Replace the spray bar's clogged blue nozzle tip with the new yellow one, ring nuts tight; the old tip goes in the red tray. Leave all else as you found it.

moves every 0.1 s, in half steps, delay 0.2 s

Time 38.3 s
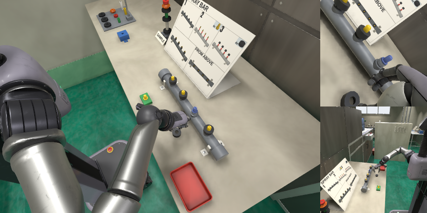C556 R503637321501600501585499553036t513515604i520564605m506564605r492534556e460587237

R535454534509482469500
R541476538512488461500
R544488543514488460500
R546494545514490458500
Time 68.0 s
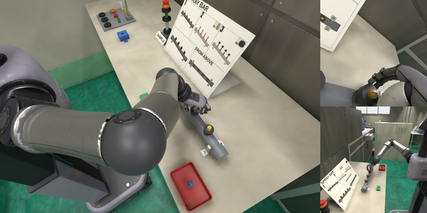C556 R521637335500600500600500507037t513514604i520564605m506564605r491534555e483557268

R498498502500458498500t500504500i500495500m500496500
R498498502500482500500t500504500i499500500m500501500
R498500502500518500500t500499500i500499500m500499500
R498498500500566502500t500510498i499494499m500494499r500500499e520494541
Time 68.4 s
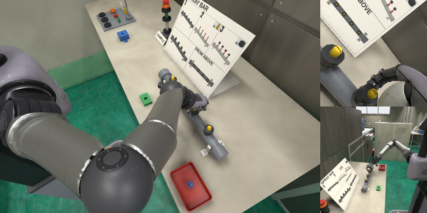C556 R521637335501600500590499543031t513518605i520561606m505561605r491534555e479559260

R498500502500610500500t501520494i499488497m499489496r500500497
R498500502500636500500t503527491i498484496m499485495
R498498502500646498500r500500498
R498498500500650498500t502526491i498485496m500486495r500500498
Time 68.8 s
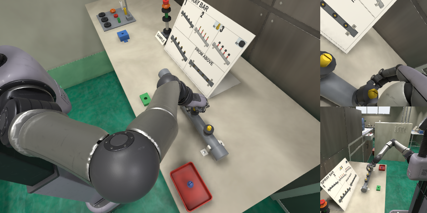C556 R521637335499600500600501498027t513520604i520560605m505560605r491534553e484557270

R498498500500650498500r500500498
R496498499498650498500t502527490r500500498e521526602
R496498501498648498500
R496498501498648500500i498487496r500501498
